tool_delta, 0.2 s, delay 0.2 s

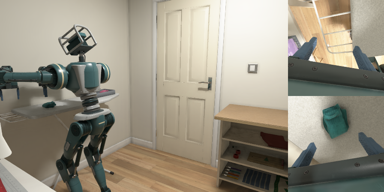R -847 293 1700, -1 100 1, 50 1 -86, 105. L -994 280 1467, 1 100 0, 85 0 53, 90. Base. Camera 1286, 0 18 98, 100 0 0

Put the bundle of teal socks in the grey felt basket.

R505499511500500500500 L500500500500500500500 B500500500
